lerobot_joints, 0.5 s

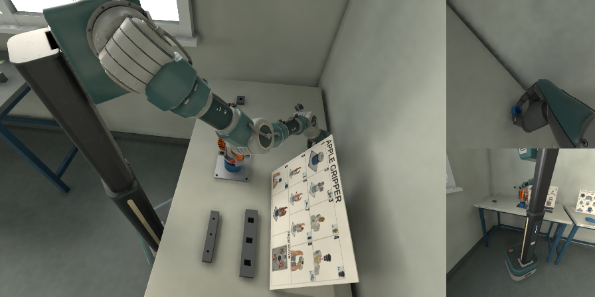R joints 36 16 -40 41 3 -41 58, 655 -234 820, 0 0 -100, 91 -42 0, 10, tips 15 27 124, 16 60 125, 6 45 62, -10 43 56, -22 42 50. Torso joints 914. Base. Camera -13 -571 1653, 32 52 -79, 85 -53 -1
{"j1.pos": 36.0, "j2.pos": 16.4, "j3.pos": -40.2, "j4.pos": 40.8, "j5.pos": 3.2, "j6.pos": -40.8, "j7.pos": 57.6, "grip.pos": 11, "thumb_x.pos": 14.8, "thumb_y.pos": 26.6, "thumb_z.pos": 124.4, "index_x.pos": 15.6, "index_y.pos": 59.5, "index_z.pos": 125.5, "middle_x.pos": 6.1, "middle_y.pos": 44.7, "middle_z.pos": 62.3, "ring_x.pos": -10.0, "ring_y.pos": 43.2, "ring_z.pos": 55.5, "little_x.pos": -21.9, "little_y.pos": 41.6, "little_z.pos": 50.5, "t1.pos": 914.3, "forward.pos": 0.0, "left.pos": 0.0, "turn_left.pos": 0.0}

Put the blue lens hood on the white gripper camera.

{"j1.pos": 22.8, "j2.pos": 26.7, "j3.pos": -38.7, "j4.pos": 78.0, "j5.pos": 0.7, "j6.pos": -64.4, "j7.pos": 66.5, "grip.pos": 0, "thumb_x.pos": 15.9, "thumb_y.pos": 37.0, "thumb_z.pos": 122.3, "index_x.pos": 17.0, "index_y.pos": 49.6, "index_z.pos": 122.4, "middle_x.pos": 6.1, "middle_y.pos": 44.7, "middle_z.pos": 62.2, "ring_x.pos": -10.2, "ring_y.pos": 43.5, "ring_z.pos": 55.4, "little_x.pos": -21.5, "little_y.pos": 41.6, "little_z.pos": 50.4, "t1.pos": 914.9, "forward.pos": 0.1, "left.pos": 0.0, "turn_left.pos": 0.0}
